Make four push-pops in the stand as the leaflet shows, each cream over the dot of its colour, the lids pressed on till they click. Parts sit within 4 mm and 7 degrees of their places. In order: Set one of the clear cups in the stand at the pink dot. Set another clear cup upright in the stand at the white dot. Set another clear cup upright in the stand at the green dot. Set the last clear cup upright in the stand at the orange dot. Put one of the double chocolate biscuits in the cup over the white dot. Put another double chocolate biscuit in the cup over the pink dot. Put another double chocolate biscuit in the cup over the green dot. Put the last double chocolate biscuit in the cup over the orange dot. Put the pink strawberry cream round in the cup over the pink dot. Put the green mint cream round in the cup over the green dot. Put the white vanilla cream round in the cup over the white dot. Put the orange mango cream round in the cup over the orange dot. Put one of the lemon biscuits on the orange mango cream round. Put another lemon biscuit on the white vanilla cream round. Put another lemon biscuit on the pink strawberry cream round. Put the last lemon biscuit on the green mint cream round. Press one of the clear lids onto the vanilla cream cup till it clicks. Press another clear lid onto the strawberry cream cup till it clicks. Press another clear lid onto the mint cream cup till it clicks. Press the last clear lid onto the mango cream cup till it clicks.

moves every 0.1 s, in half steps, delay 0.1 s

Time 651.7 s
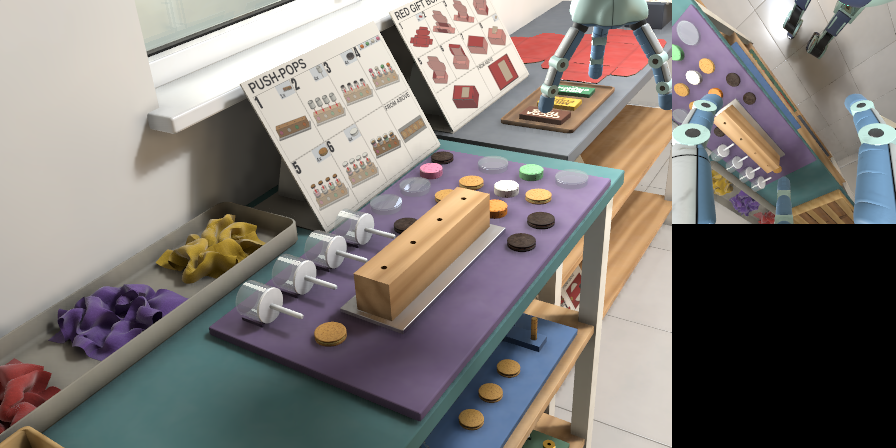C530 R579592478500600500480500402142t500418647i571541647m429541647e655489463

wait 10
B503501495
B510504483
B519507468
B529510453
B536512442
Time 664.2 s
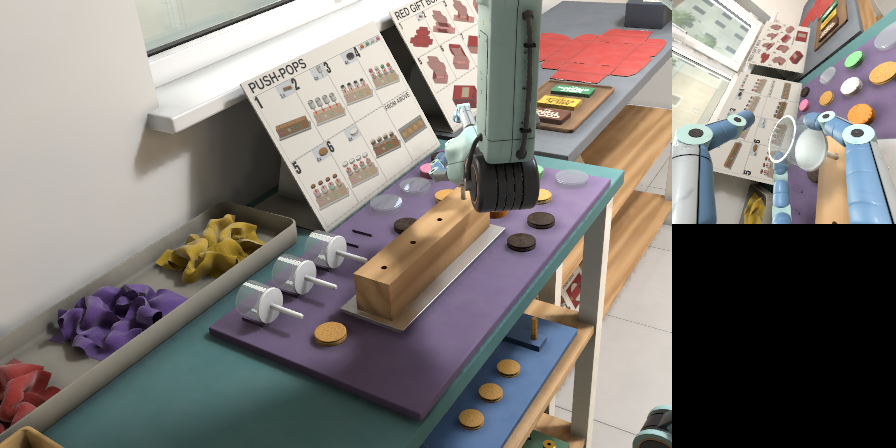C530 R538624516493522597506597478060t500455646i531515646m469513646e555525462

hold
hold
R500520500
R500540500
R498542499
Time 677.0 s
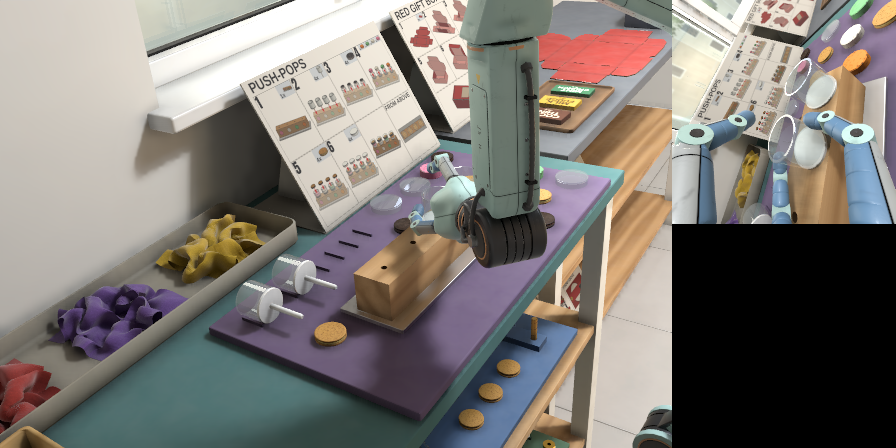C530 R527637500477526594510597476059t500455647i531514647m469512646e549534451

hold
Ri513508501m487508501
Ri514508501m486508501
Ri516509501m485509501
Ri512508499m488509499
Ri503504499m496506499
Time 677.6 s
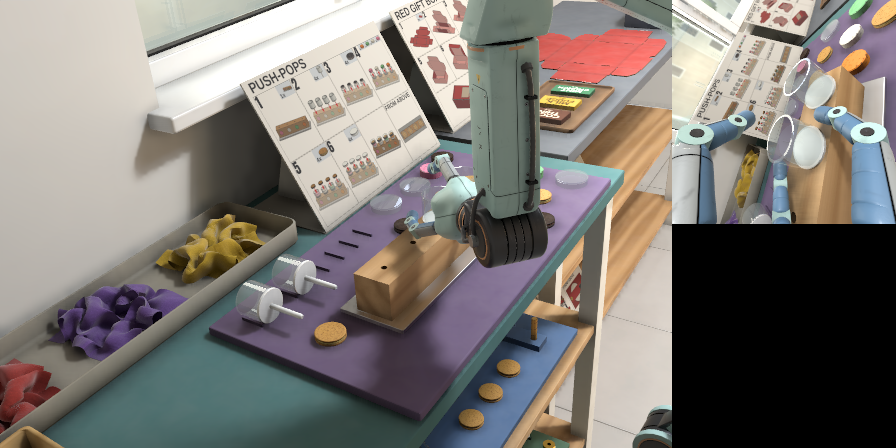C530 R527637500477526594510596475082t500455647i547523648m454521647e549535451

Ri498502499m501504499
Rm504501500
Ri497500500m503501500
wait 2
R497470501488494492500i496498500m505498500
R495442502476488485500
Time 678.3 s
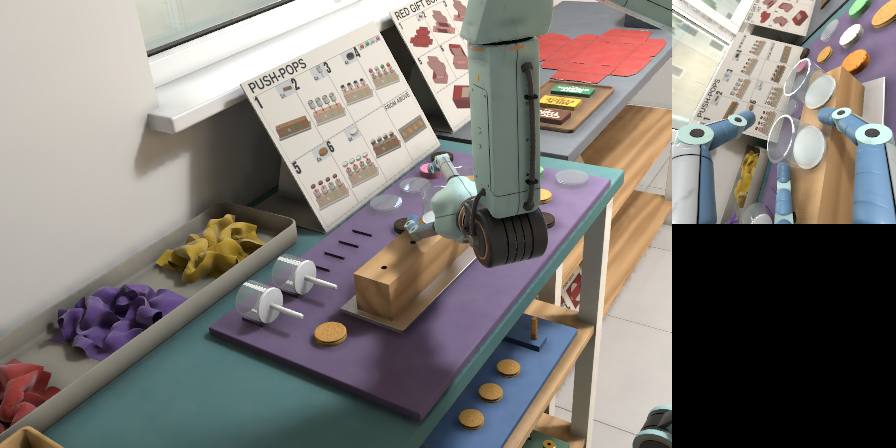C530 R527637500477528593511596474082t500455647i544525647m456525647e552530452

R495434502472488484500i496498500m504497500
R487438500470488483500t500503500i497498500m503498500
R471448498471488481500t500499500i498499500m501499500
R455462495472488482500t500499500
R443480493471488481500
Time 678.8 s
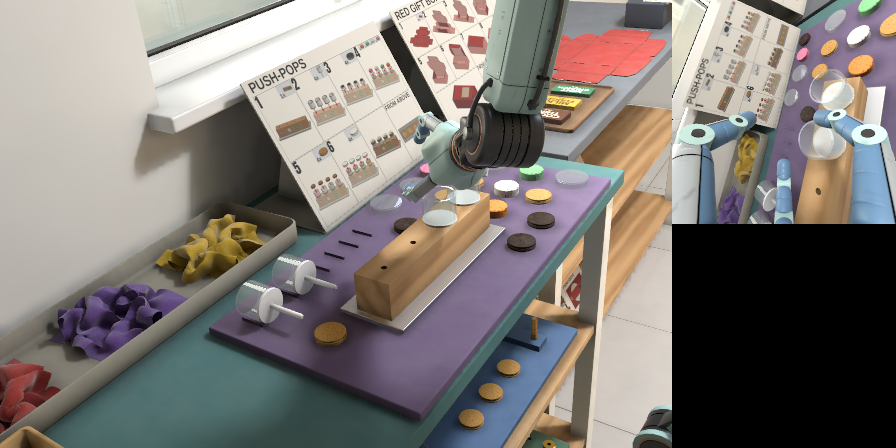C530 R523622500473553580527584454074t500457647i540523647m461523647e571509460

R439498492470488483500
R437508493470486483500
R439514494472486484500
R437518493470486483500
R439520494470486483500
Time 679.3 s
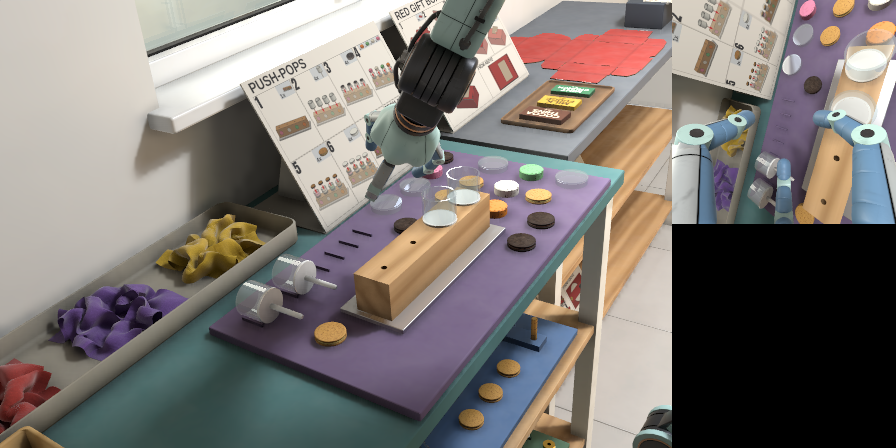C530 R505623497476579556548560436075t500455647i539523647m461523647e574506467

R439522494472486484500
R439522492472488484500
R439524492471486481500
R443526495470486483500
R443530495470486483500
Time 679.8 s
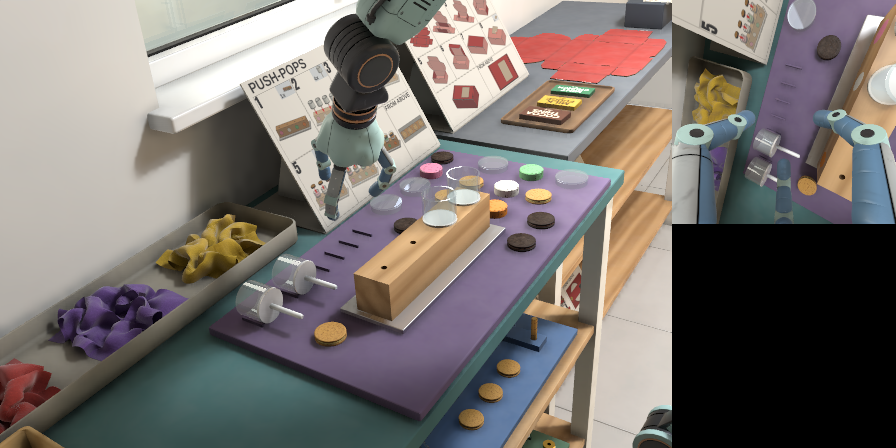C530 R490629495484593533562535430075t500455647i539523647m461523647e566514471

R444532496472486484500
R444532496472488484500
R445534494470488483500
R447538494470486483500
R447538494471486486500
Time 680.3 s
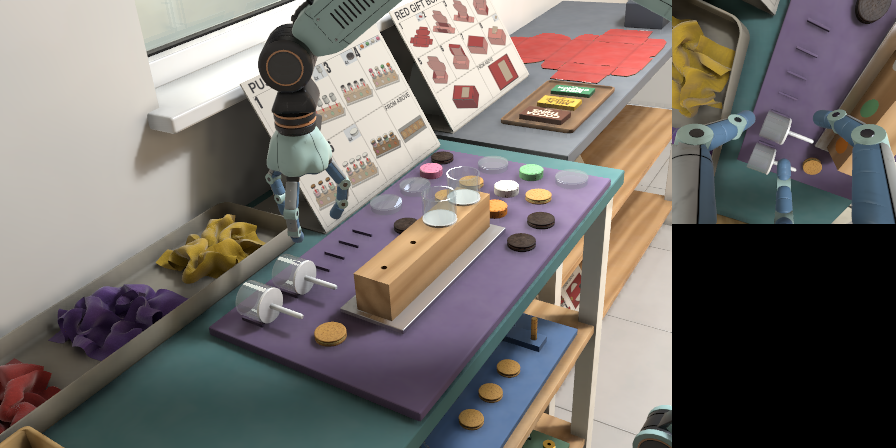C530 R473639493499600501575501433075t500455647i539523647m461523647e548540479

R454538497473488486500
R465536498477490488500
R477528498484494492500
R492512499492498497500
hold
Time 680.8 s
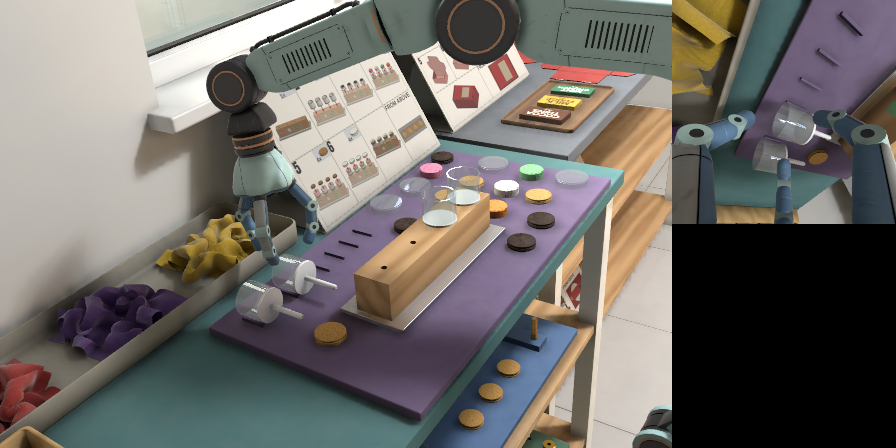C530 R464647491511598481579480443075t500455647i539523647m461523647e540569483

R499500502
hold
hold
hold
hold
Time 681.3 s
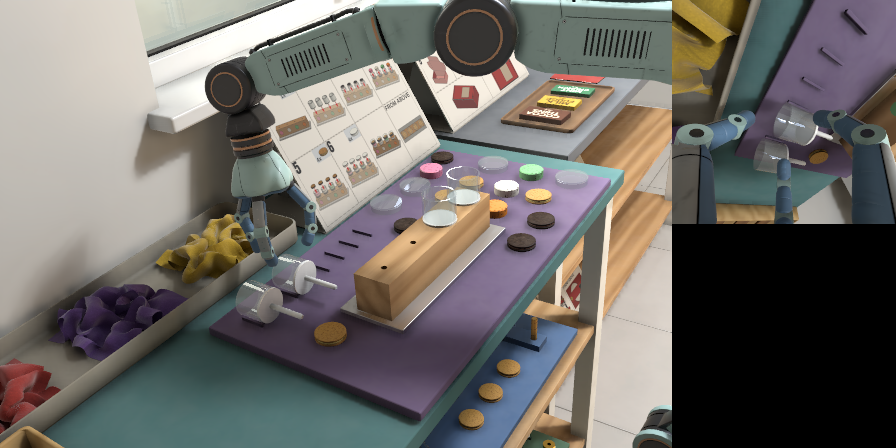C530 R464647491511597480579480443075t500455647i539523647m461523647e540569483

R501518496500498500500
R500534494
R500538494501498498500
R501530496
R501526498500498500500
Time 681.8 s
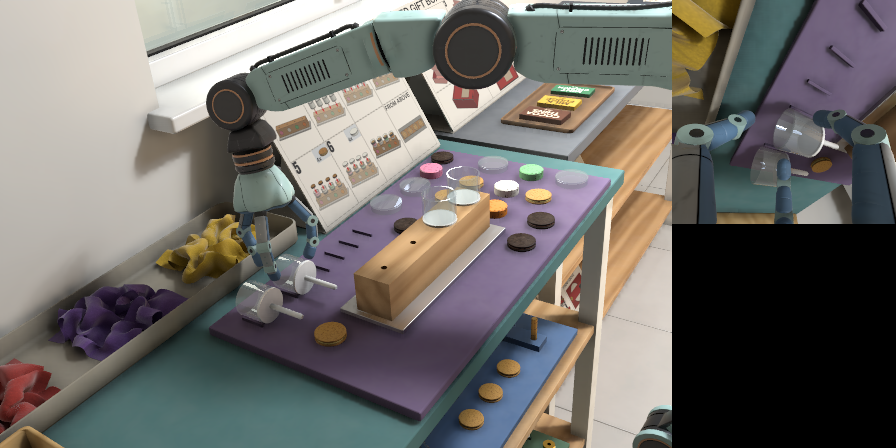C530 R464654490512597481580479444075t500455647i539523647m461523647e539573483

R500522500
R500514500
R500504500
hold
hold
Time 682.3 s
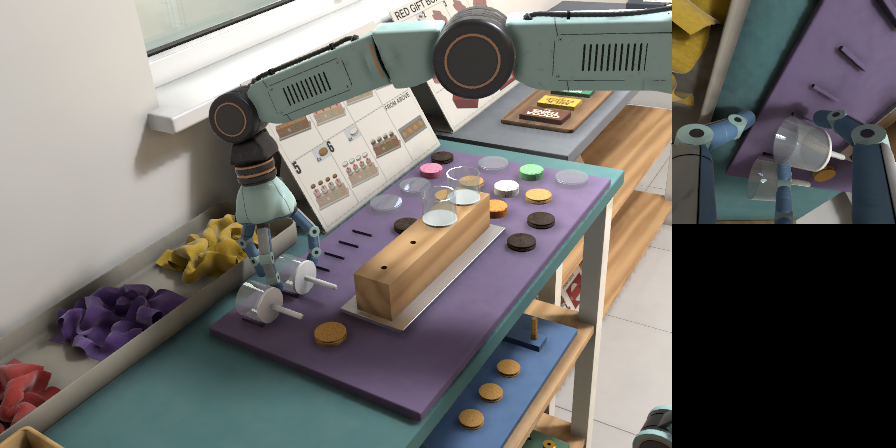C530 R464658490512597481580479444075t500455647i539523647m461523647e539576483

Ri489494501m510494501
Ri493496503m507496503
Ri484491496m516491496
Ri484491496m516491496
Ri484491495m516492495
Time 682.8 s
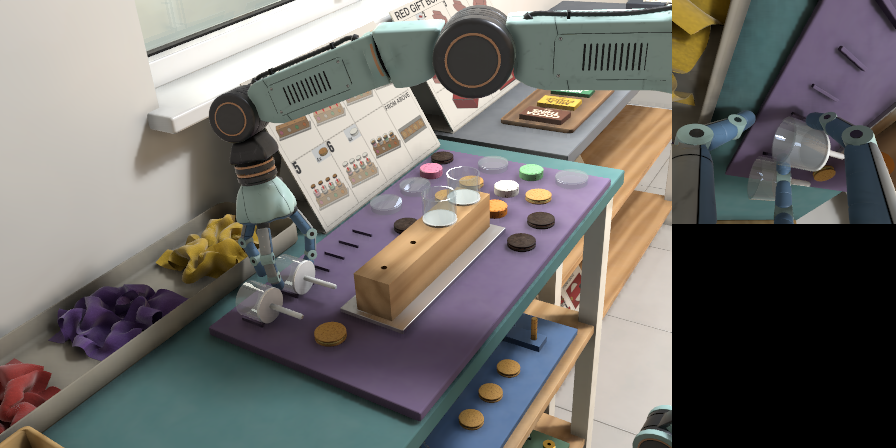C530 R464658490512597481580479444061t500455647i532515647m468515647e539576483

Ri482495495m518496495
Ri481498495m519499495
hold
hold
R506464500503502503500m519498495
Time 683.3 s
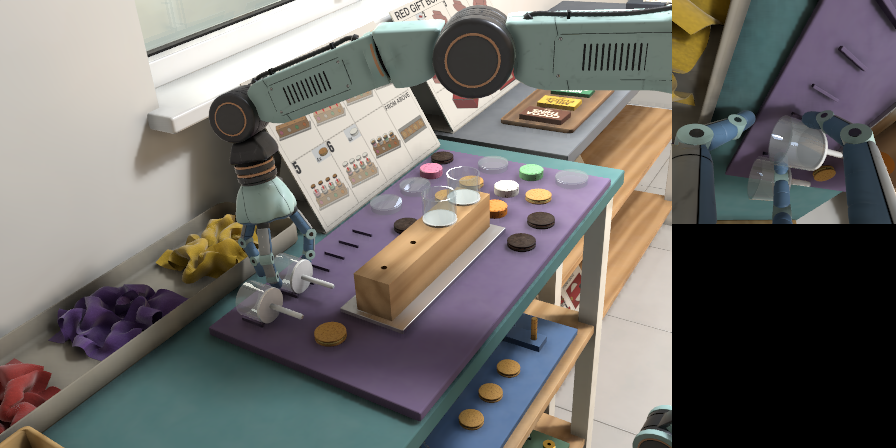C530 R464658490512597481580479444060t500455647i532513647m469514647e539576483

R511432498507502505500
R516428497515506512500
R520442498523510519500
R525444496529510521500
R530450493529512521500
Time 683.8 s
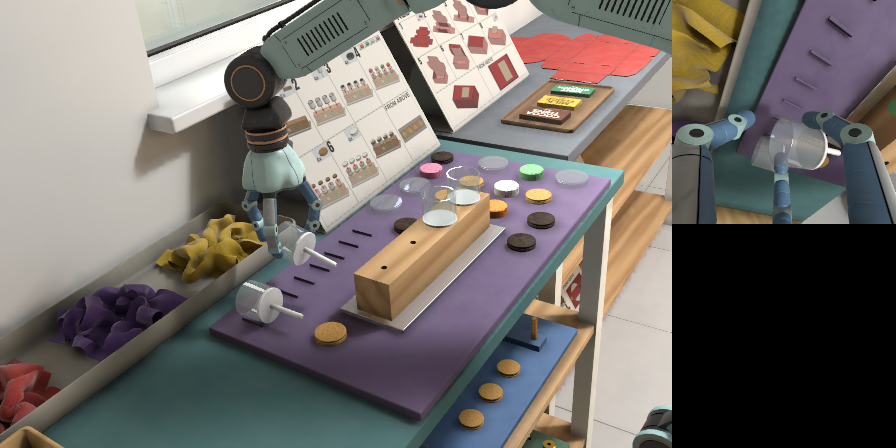C530 R468641490498600497578500437060t500455647i532513647m469514647e547542478

R536454493529512521500
R541458491529510521500
R545460492529510521500
R548464496529512521500
R549468494529512521500
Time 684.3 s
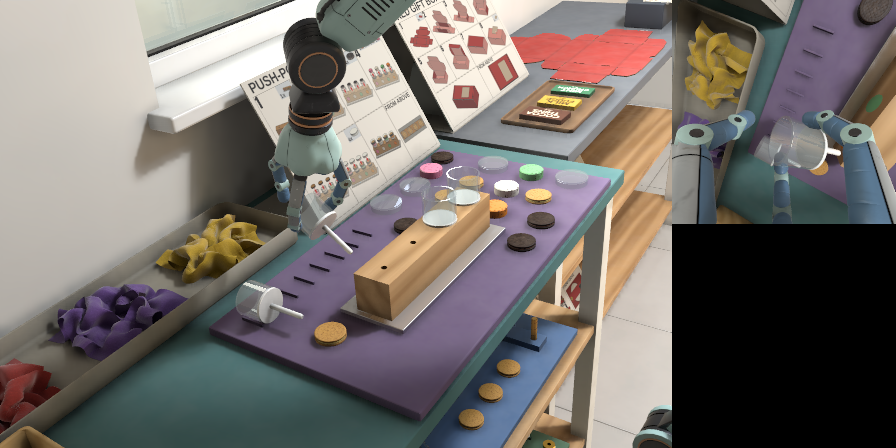C530 R478630489481595523569530434060t500455647i532513647m469514647e559521472

R550472490529512521500
R552476491529512521500
R554478491529512521500
R553482493529512521500
R553484495529512521500
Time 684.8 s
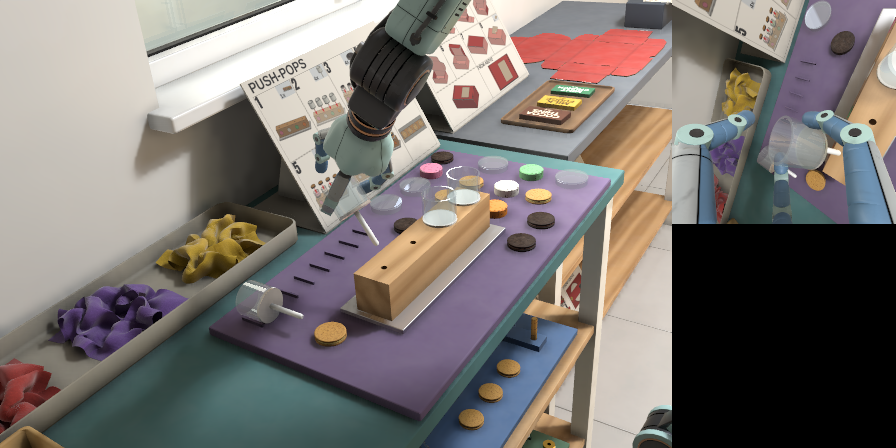C530 R494622487466578553551562441060t500455647i532513647m469514647e572508462

R553486495528512522500
R556490496528514522500
R557492494530514523500
R555494494531512521500
R555498494529512521500
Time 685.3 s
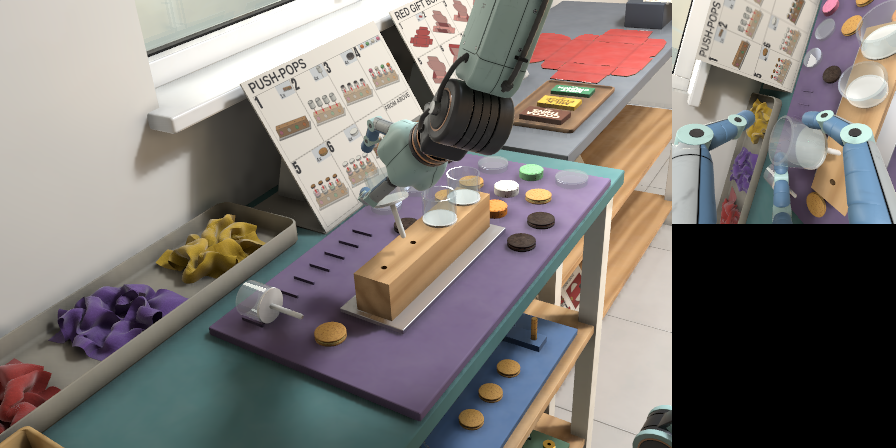C530 R509618485459552575529585457060t500455647i532513647m469514647e571508454

R557504494528512522500
R553512495529512521500
R544516496526512517500
R526512498515508512500
R509504499
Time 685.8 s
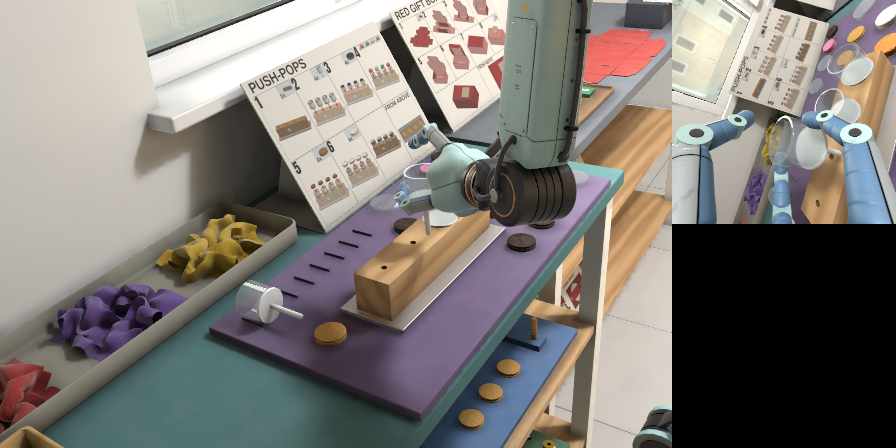C530 R521620484460528587512596475060t500455647i532513647m469514647e563517445

hold
hold
hold
hold
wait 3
R478504503499500502500
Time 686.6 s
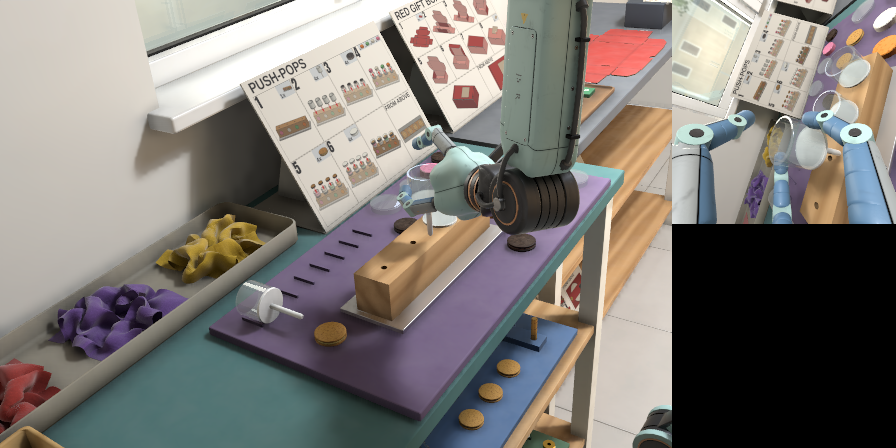C530 R521620484460527588511596476060t500455647i532513647m469514647e562519444

R458508505498500506500
R468508501
R489508500
R500510500
R501512498
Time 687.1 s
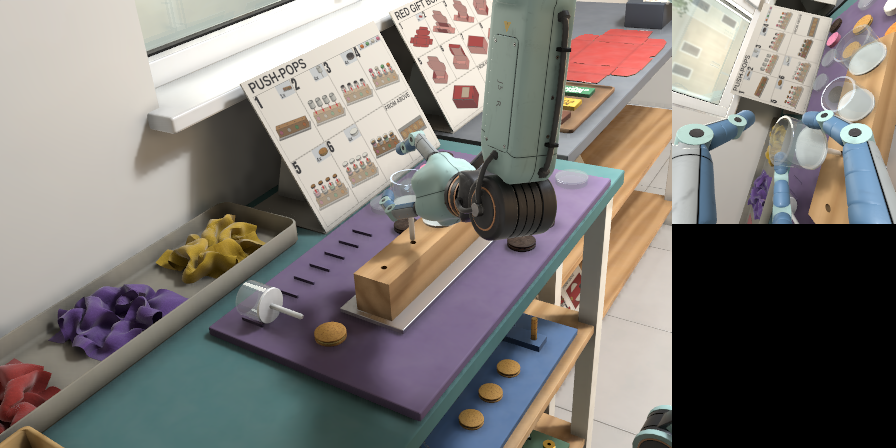C530 R515622485460526588508596475060t500455647i532513647m469514647e559521445

R501514498
R500516500
hold
R500502500
hold
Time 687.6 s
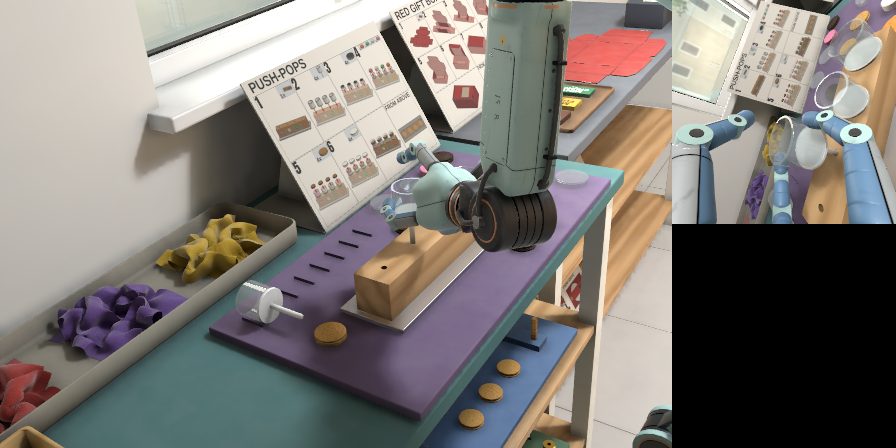C530 R515625485460526588508596475060t500455647i532513647m469514647e557524444

hold
R502520501
R501540503
R499546502
R500542500
R501534498
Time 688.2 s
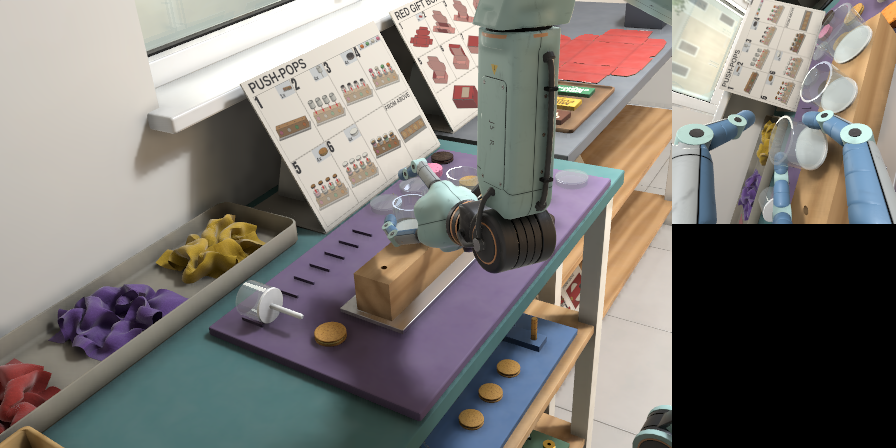C530 R515633485460526588508596475060t500455647i532514647m469514647e553530443

R500526500
R500516500
hold
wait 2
Ri513507501m487507501
Ri514508501m486508501
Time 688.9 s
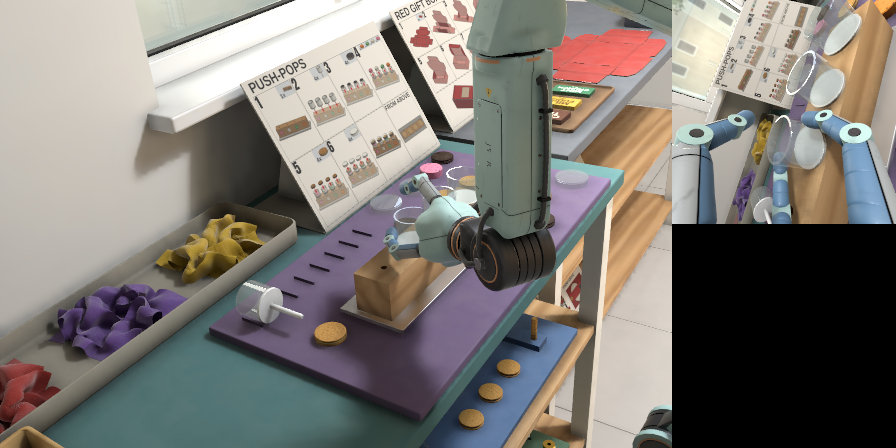C530 R515637485460526588508596475059t500455647i532512647m468512647e550535442

Ri515509501m485509501
Ri511509499m488509499
Ri503506499m496506499
Ri499504499m501504499
Ri497501499m504501499
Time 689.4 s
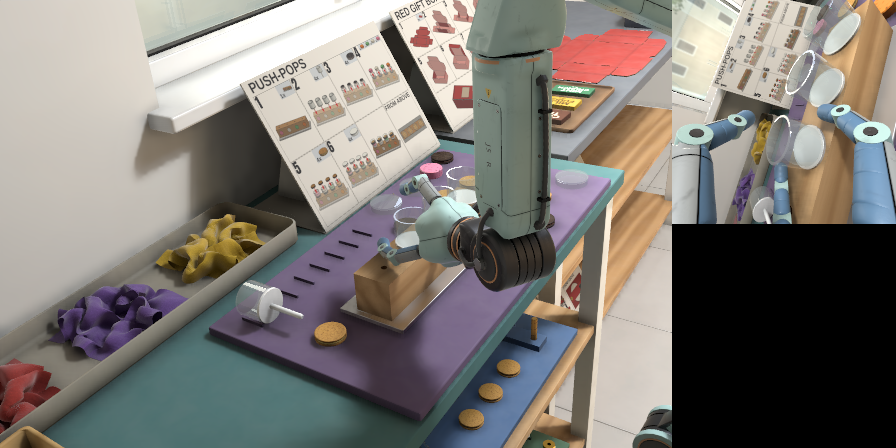C530 R515638485460526588508596475085t500455647i546525647m453525647e550535442

Rm503500500
Rm502500500
hold
Ri499501500
hold
R500494500498498499500i495498500m505498500
R500466500488494492500
R500436500478490484500i500499500m501500500
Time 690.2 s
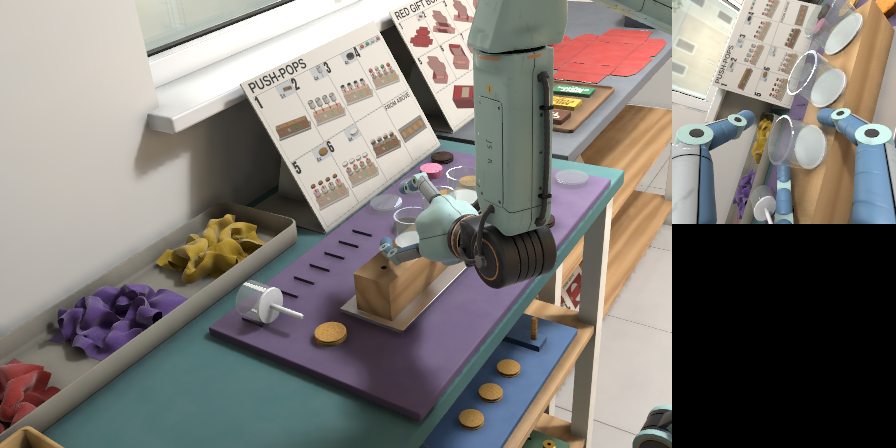C530 R515635485459531586511595471077t500455647i541524647m459524647e553530444

R497422501472488482500t500504500i496497500m504497500
R487422500471486481500t500499500i499499500m501499500
R471430498471486479500t500499500
R453440496471488479500
R437464493473488480500
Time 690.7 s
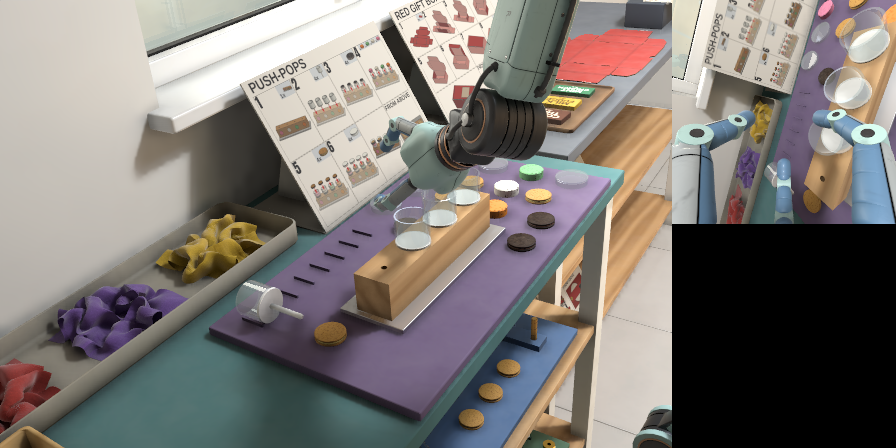C530 R509616484457559568532580450074t500455647i539522647m461523647e577504457

R426486489471486479500
R424506488471486479500
R426518489471486481500
R429526490471486481500
R429532490471484481500
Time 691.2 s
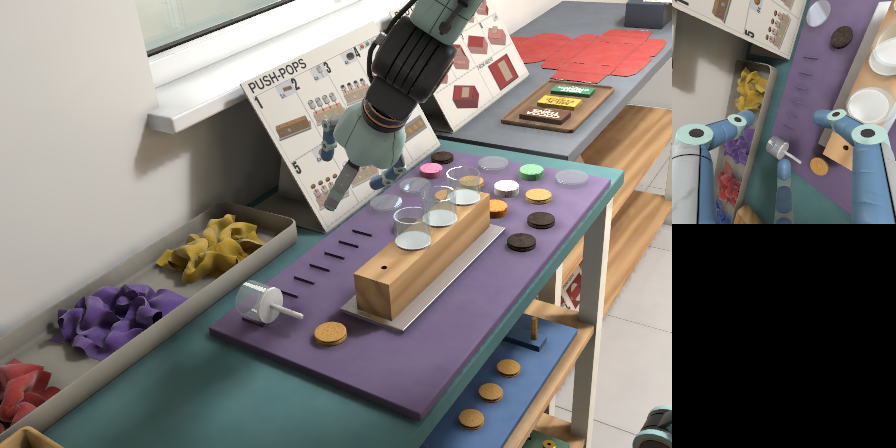C530 R489618481464583543552556436075t500455647i539522647m461523647e574506462

R431536491472484482500
R431540491473486480500
R434542490471486479500
R434544490471484481500
R436544490471486481500
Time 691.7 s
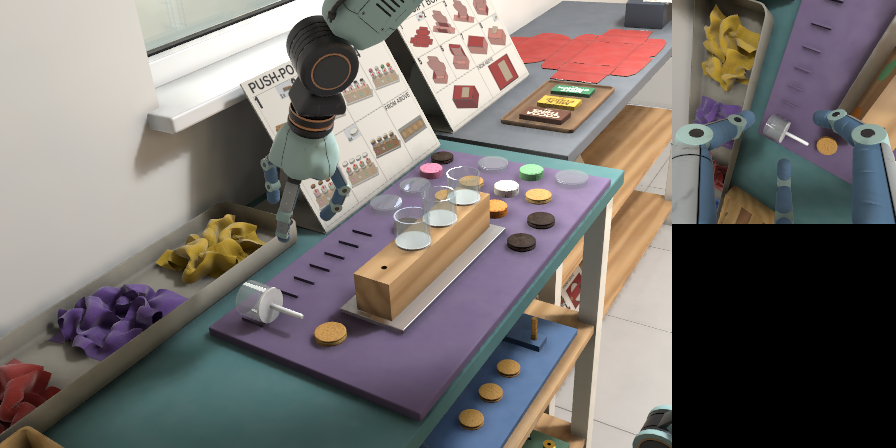C530 R470629477476596515569528433075t500455647i539522647m461523647e558522468

R437548491471486479500
R437550491471486481500
R442550490471486481500
R454546492474488483500
R466542495479490486500
